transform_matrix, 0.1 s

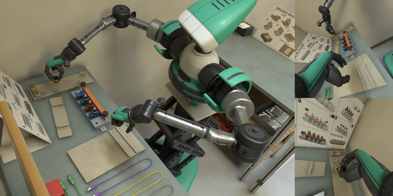R 597 -354 958, 1 -1 -100, 85 -53 1, 16, tips 15 31 124, 24 60 124, 6 65 125, -10 42 56, -22 41 51. L 446 92 1013, 1 -1 -100, -28 96 -1, 34, tips 15 -23 124, 23 -71 125, 6 -71 125, -10 -40 66, -21 -39 60. Base. Camera 800 638 1801, -46 -57 -68, -85 50 16
right matrix: 0.532 0.847 0.008 0.597 0.847 -0.532 -0.010 -0.354 -0.004 0.012 -1.000 0.958; gripper: 0.016; thumb: 0.015 0.031 0.124; index: 0.024 0.060 0.124; middle: 0.006 0.065 0.125; ring: -0.010 0.042 0.056; little: -0.022 0.041 0.051
left matrix: -0.960 -0.280 0.014 0.446 -0.280 0.960 -0.010 0.092 -0.010 -0.014 -1.000 1.013; gripper: 0.034; thumb: 0.015 -0.023 0.124; index: 0.023 -0.071 0.125; middle: 0.006 -0.071 0.125; ring: -0.010 -0.040 0.066; little: -0.021 -0.039 0.060
base: 0.000 0.000 0.000

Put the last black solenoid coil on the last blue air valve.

right matrix: 0.303 0.953 0.002 0.556 0.953 -0.303 -0.011 -0.311 -0.010 0.006 -1.000 0.970; gripper: 0.001; thumb: 0.016 0.041 0.121; index: 0.023 0.057 0.123; middle: 0.006 0.059 0.123; ring: -0.010 0.043 0.055; little: -0.021 0.041 0.051
left matrix: -0.960 -0.280 0.013 0.445 -0.280 0.960 -0.010 0.092 -0.010 -0.013 -1.000 1.012; thumb: 0.015 -0.022 0.124; little: -0.022 -0.039 0.059
